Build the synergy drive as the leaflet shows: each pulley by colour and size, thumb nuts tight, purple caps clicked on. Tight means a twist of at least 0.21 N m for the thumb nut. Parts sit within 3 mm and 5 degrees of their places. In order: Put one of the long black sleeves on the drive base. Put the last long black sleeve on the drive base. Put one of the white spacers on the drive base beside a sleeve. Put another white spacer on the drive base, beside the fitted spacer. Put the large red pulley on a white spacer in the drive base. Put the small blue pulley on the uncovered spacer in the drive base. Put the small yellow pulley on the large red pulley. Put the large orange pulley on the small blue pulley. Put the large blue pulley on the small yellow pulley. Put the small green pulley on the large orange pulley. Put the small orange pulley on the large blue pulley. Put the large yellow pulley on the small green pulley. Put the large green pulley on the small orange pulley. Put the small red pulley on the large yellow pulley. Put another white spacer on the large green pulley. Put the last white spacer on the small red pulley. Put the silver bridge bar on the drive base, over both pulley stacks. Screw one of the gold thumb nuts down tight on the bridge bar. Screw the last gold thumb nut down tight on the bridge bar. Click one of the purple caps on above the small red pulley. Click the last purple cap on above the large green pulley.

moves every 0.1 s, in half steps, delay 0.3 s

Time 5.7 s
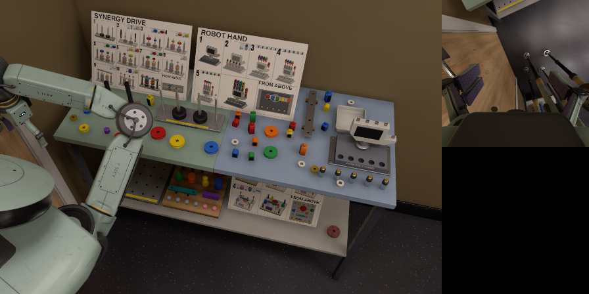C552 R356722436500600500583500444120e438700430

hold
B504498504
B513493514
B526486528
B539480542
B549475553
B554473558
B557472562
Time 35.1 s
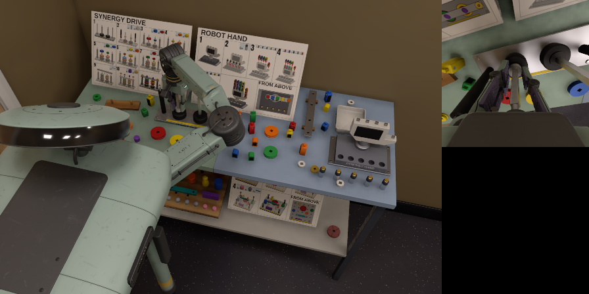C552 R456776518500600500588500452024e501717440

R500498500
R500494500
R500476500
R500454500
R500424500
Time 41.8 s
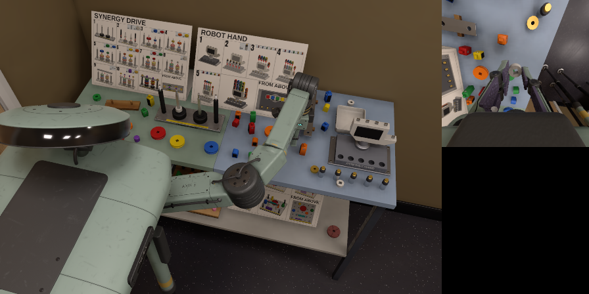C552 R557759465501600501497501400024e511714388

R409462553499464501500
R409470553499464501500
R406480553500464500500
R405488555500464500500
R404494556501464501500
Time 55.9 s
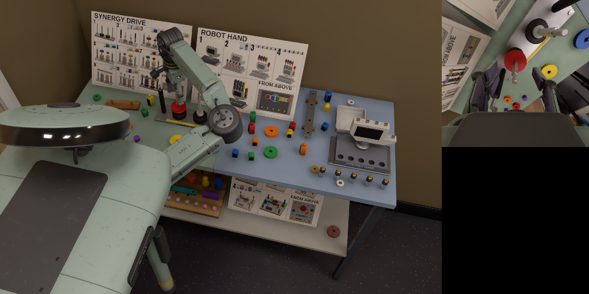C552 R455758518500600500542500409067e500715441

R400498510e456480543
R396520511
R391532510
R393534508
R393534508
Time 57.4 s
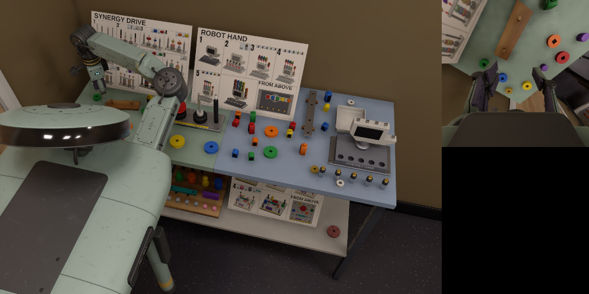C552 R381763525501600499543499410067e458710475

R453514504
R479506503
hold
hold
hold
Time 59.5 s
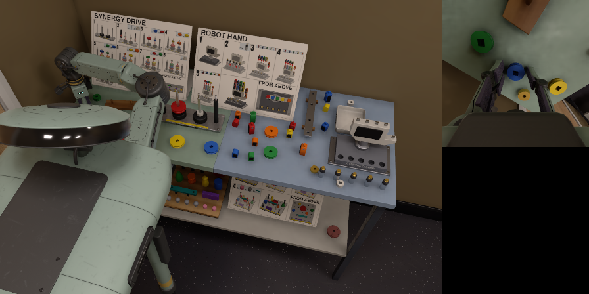C552 R362787526500600501544501410044e442722484

hold
hold
hold
R501496501
R501480501
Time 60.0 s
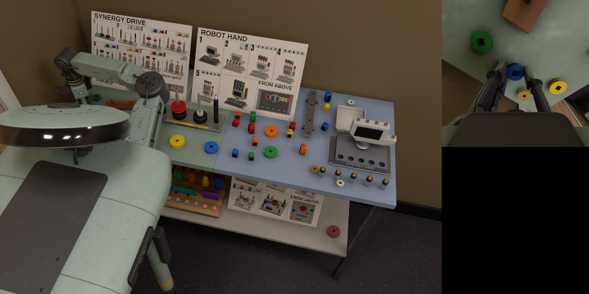C552 R362787526500600501544501410032e442722484

R503458500500498500500
R515432498500494500500
R532414497500492500500
R556414494499486499500
R577426492499478499500
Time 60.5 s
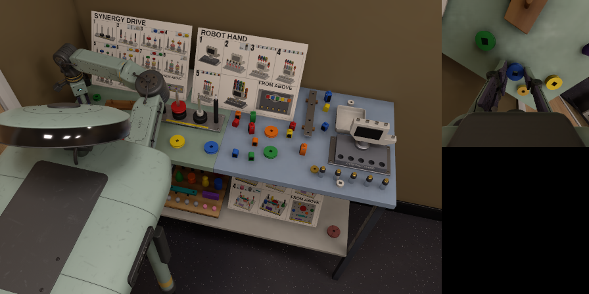C552 R362781526500600501545501411032e442721483

R593438489499474499500
R599444489499474499500
R600444488499474499500
R599446489499472499500e567478458
R599450489499472499500
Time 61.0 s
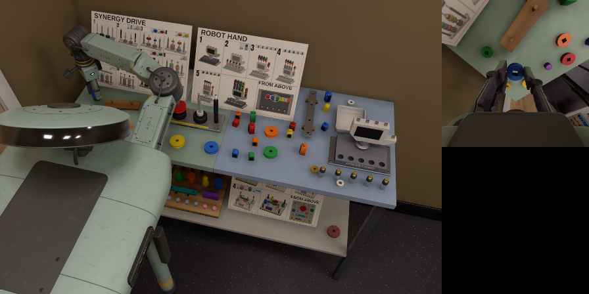C552 R380762524500600501559501420032e454712477

R604454489499472499500
R604460489499472499500
R607466489499472499500
R608474487500472500500
R613480488500472500500
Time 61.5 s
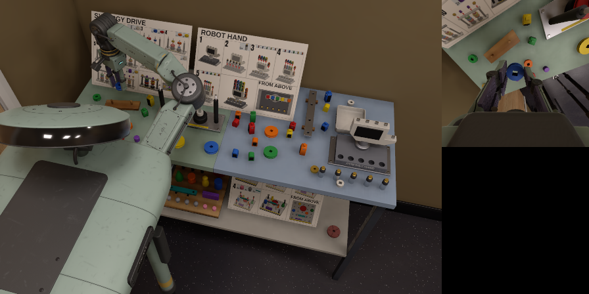C552 R406748521500600501577501437032e473707466

R613490488499472499500
R616496488499472499500
R611504487499472499500
R614508487499472499500e545506441
R611512487500472497500e539494436
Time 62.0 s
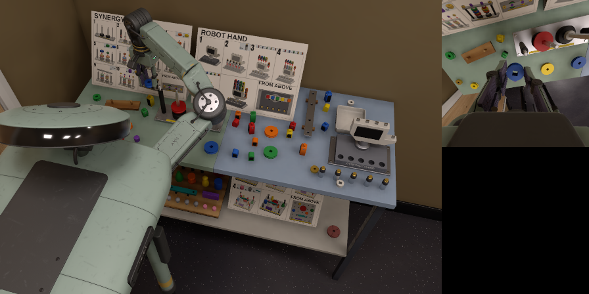C552 R435743518499600500591501458032e489710453

R610514489501474499500e537502441
R604514489500474500500
R594512491500478500500
R570508493501484499500
R545506495500490497500
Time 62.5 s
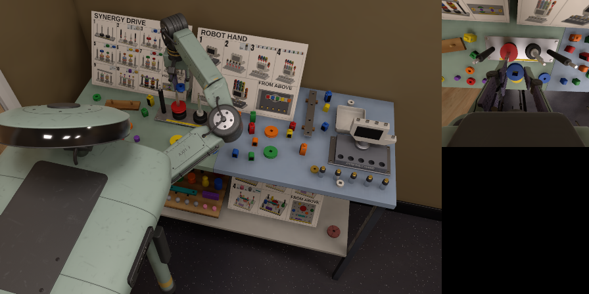C552 R463745515499600500598501481032e500713439

R520504496499494499500
R506502500
hold
hold
hold
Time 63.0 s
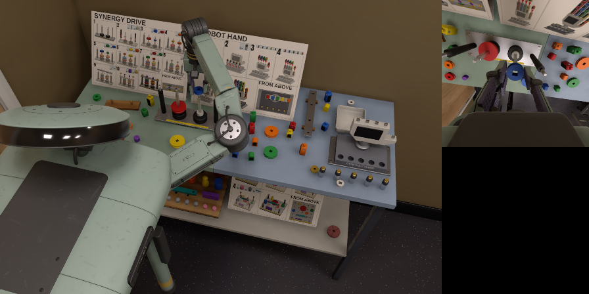C552 R477747513499600500600501493032e505716433

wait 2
R500508500e501496493
R500518500500502500500e502494489
R500526500e502488486
R500530500e504496487
R500534500
R500540500
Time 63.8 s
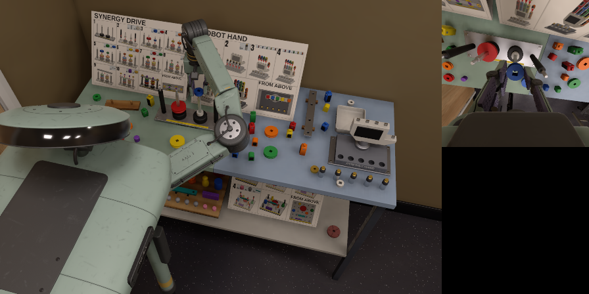C552 R477750513500600500600500492032e505716432

R500552500
R500566500
R501572501
R500564500
R500546500
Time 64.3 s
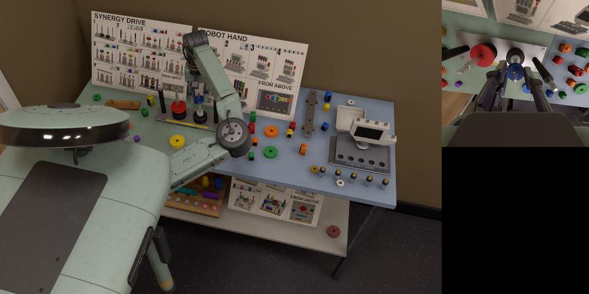C552 R477761513500600500600500492032e506718430

R500530500
R500514500
R500504500
hold
hold
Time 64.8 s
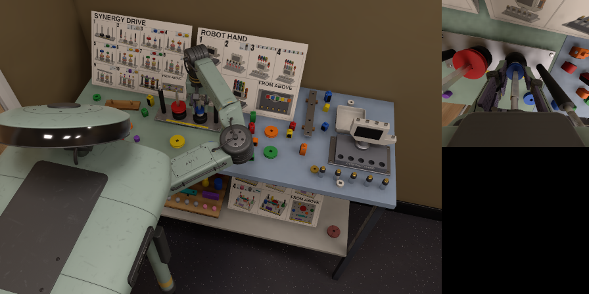C552 R477774513500600500600500492032e509725430

R500498500500500500515
hold
R500498500
R500494500
R500478500
R500456500
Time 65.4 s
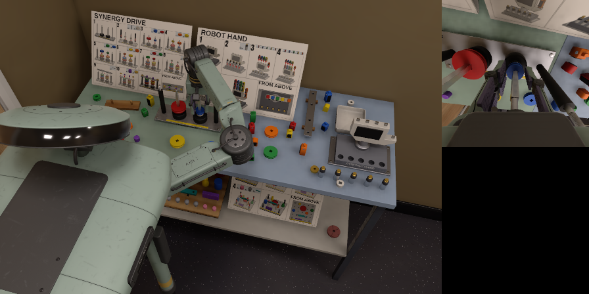C552 R477774513500600500600500492040e509725430

R500426500
R500406500
R494392500500502500500
R486390498
R464410495500506500500
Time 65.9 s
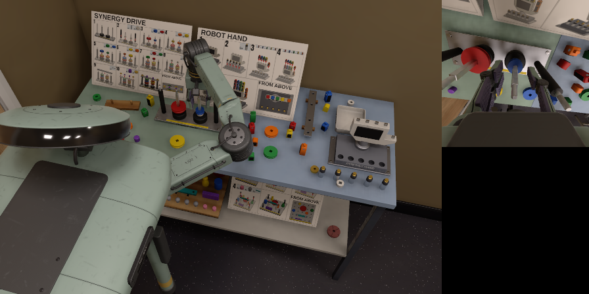C552 R477765513500600500600500492047e508721430

R439436493500510500500
R413474492500512500500
R398504491500514500500e478476521
R392524489500516500500
R390530487500518500500
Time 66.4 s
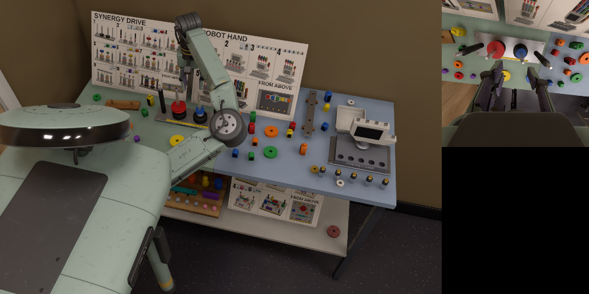C552 R470741512499600500599501488047e502709433

R389534489499518501500
R390534490499516501500
R389534489499516501500e472516555
R392532489501516501500e469520558
R390534490501516501500
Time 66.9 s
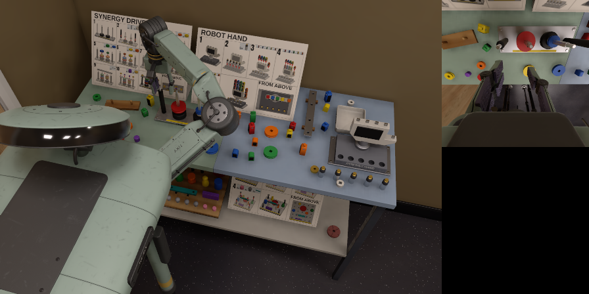C552 R442745510500600500596500473047e496704440

R389532489500516500500e454510561
R392532489499516501500e450522565
R393534490500516503500e444516560
R389534489501516501500e435504554
R392530489501516501500e432514557
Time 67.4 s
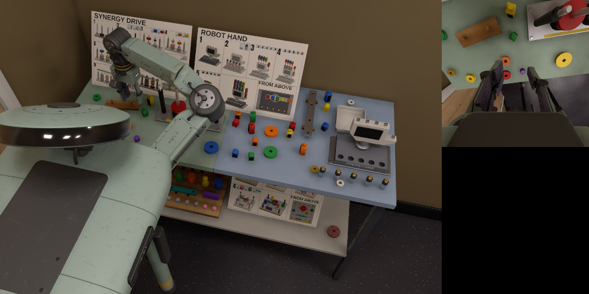C552 R414754507501600500592499460047e486706455

R393530490501516501500e427528561
R390534490500518503500e421524555
R396532490501516501500e420510544
R407526489501514501500
R433520494500510500500
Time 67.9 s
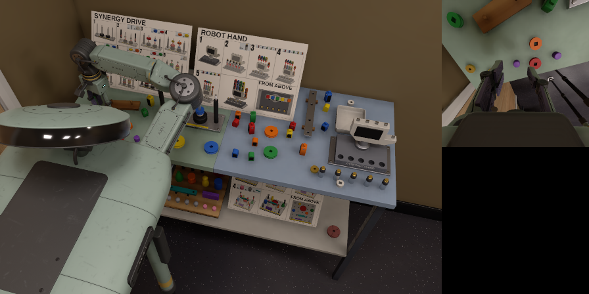C552 R386762504500600500585500447047e469711470

R453514495499506501500
R477506498
hold
R501500501501500501500
hold
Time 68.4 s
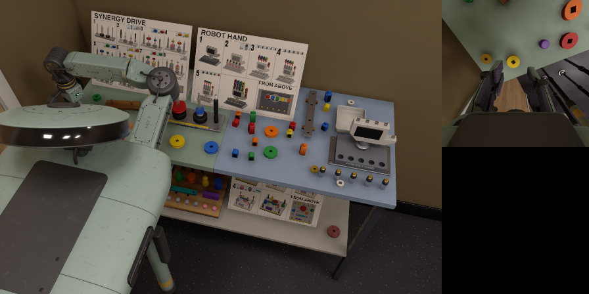C552 R365769502501600500578499438047e451713479

hold
hold
R500520500
R500544500500502500500
R500568500
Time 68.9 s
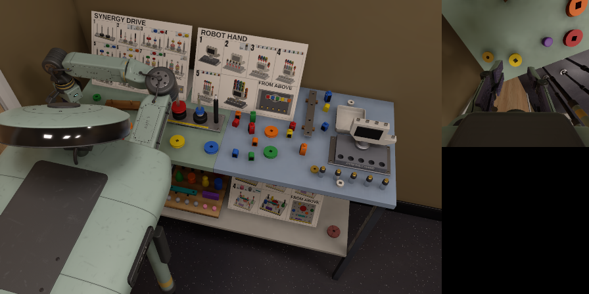C552 R364769502500600500578500438047e451713479

R500578500
R501566499
R501544499
R500520500
hold
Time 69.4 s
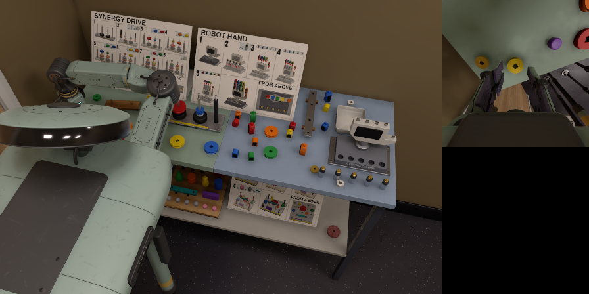C552 R364781502500600500577500437047e452718480

hold
hold
R500500500500500500460
R500500500500500500460
R500500500500500500460
R500500500500500500460
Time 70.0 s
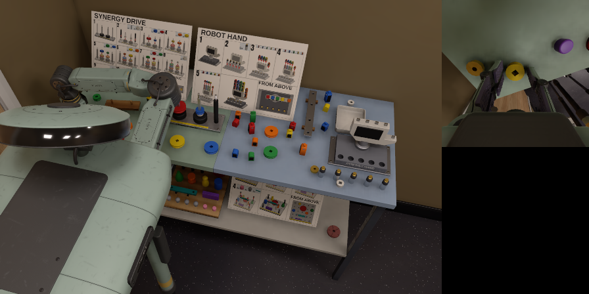C552 R364787502500600500578500437047e452721481

hold
hold
hold
hold
R501490501
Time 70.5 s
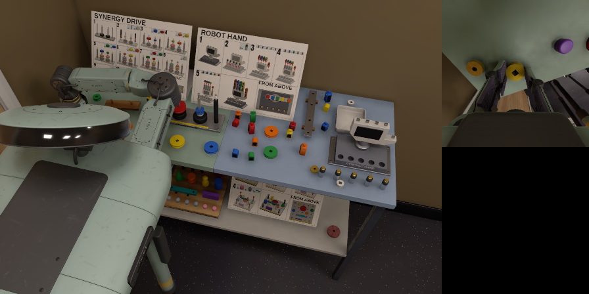C552 R364787502500600500578500437035e452721481

R501470501
R510442501
R521418503500502500500
R544410508500504500500
R567416512499506499500
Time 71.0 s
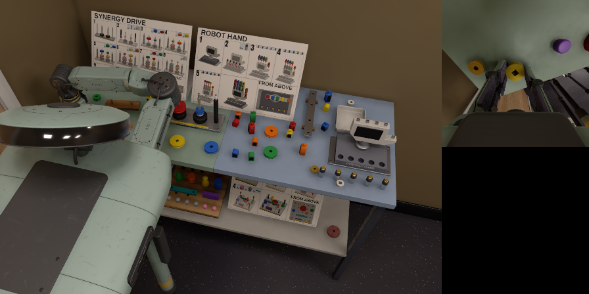C552 R364785502500600500578500437034e452720481

R584428514499506499500
R593436516499506499500
R599440516499508499500
R600446517499508499500
R603450517500508500500
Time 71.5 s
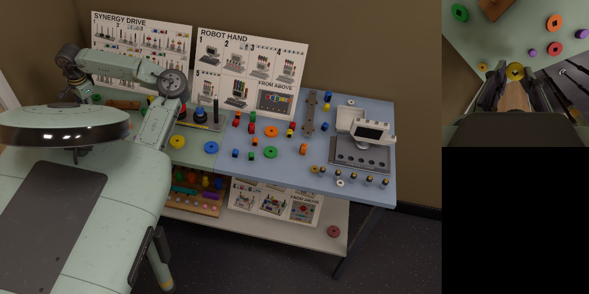C552 R377764504500600501575501434034e462711474

R604456519500508500500
R604462519499508499500
R609468520500510497500
R611474520500510497500
R614480519500508500500
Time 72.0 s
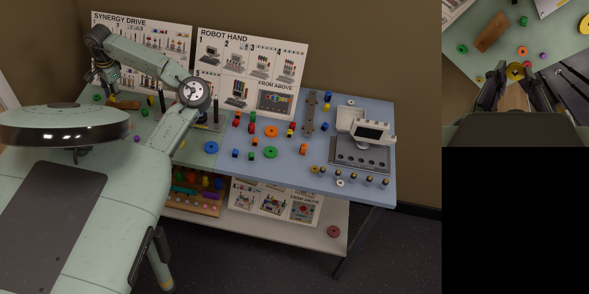C552 R403750508499600501571501429034e479708462

R611488520500508500500
R614494519500508497500
R609498520500508497500
R602504519500506500500
R583512515500506500500
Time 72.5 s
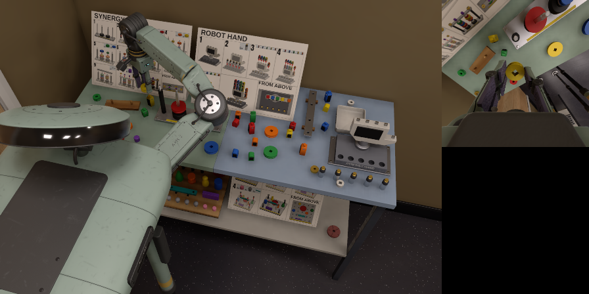C552 R432743513499600500565501424034e491709450

R551522509
R523522504
R506512503
hold
hold
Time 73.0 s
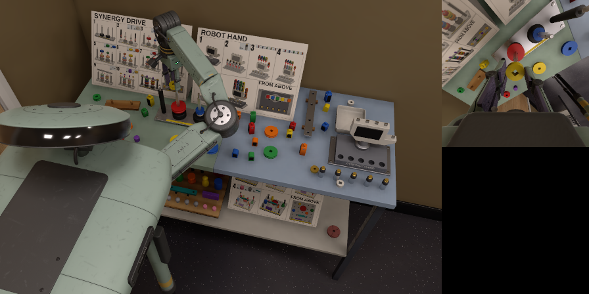C552 R455745517499600500560500420034e498713443

hold
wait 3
R500508500500502500500
R500518503
R500524503
R500526500
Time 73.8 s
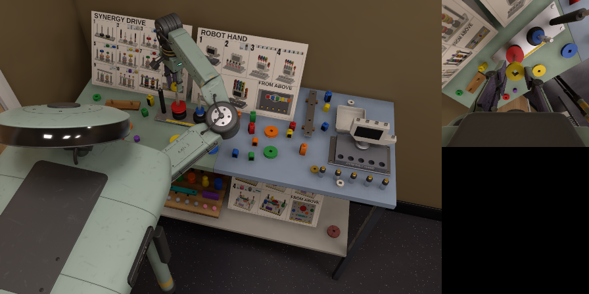C552 R456747518500600500560500420034e499714443

R500530500
R500536500e507512495
R500548500
R500558500
R500562500
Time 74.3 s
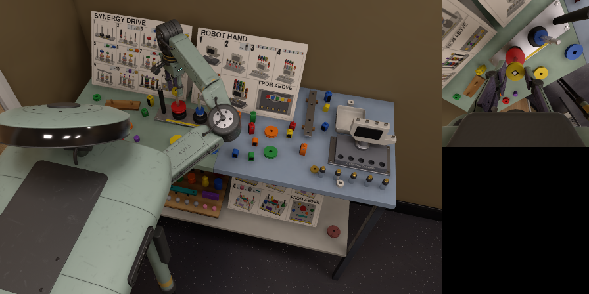C552 R456754518500600500560500420034e500717443

R500558500
R501544499
R500528500
R500512500
R500504500
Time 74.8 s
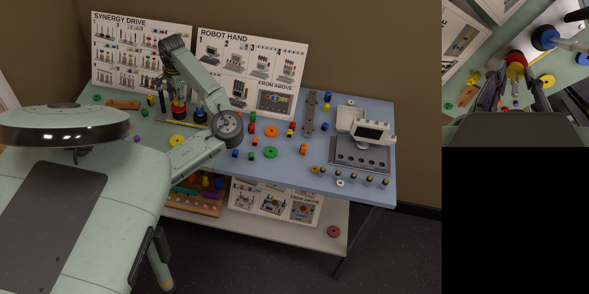C552 R456768518500600500560500420034e502723442

hold
hold
R500498500500500500530
hold
R500496500
R500494500
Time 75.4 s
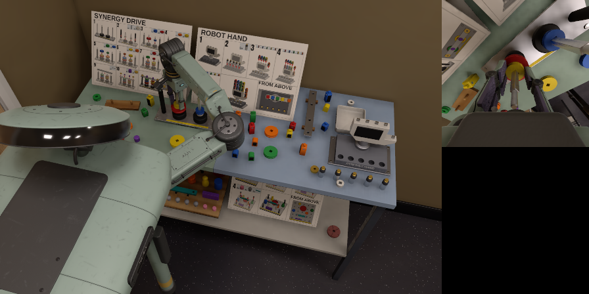C552 R456771518500600500560500420034e503725442

R500478500
R500458500
R501428499
R504408498
R521396495
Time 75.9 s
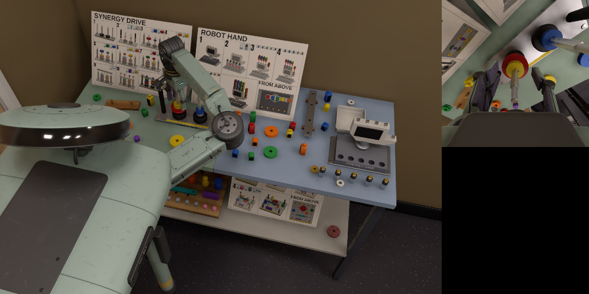C552 R456768518500600500560500420064e502724442

R542406489500502500500
R571428483
R592454478499502499500
R608480476499504499500
R610494473e519482439
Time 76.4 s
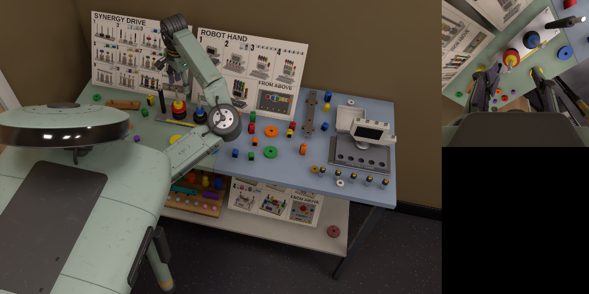C552 R462745516500600501559501419064e500713440

R610502473500504500500e517480440
R610502473
R612508474500504497500
R609516474
R606524475500504500500
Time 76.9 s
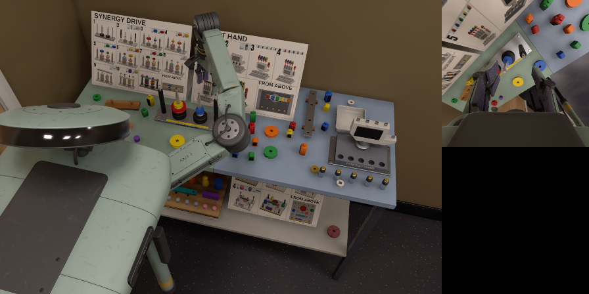C552 R489741510499600500557501418064e505710427

R606534475500504500500
R602544476
R595552478500502497500
R591560480501504499500e509510475
R585566480501504499500e509510481
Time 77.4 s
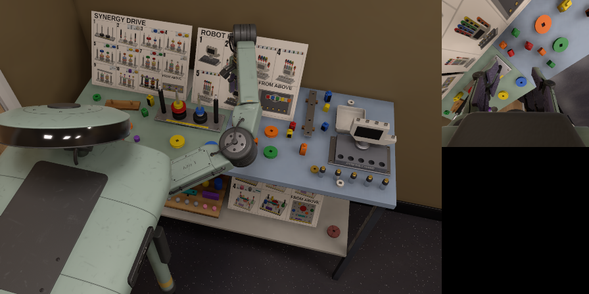C552 R517747503499600500554500416064e509714419

R578568479e511522485
R569568484500502500500
R550554489
R532534494500502497500
R514514496
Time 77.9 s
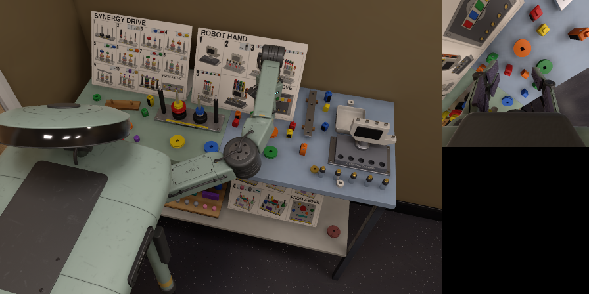C552 R539763497500600500553500415064e512720414

hold
R500502500
hold
hold
hold
R499520501
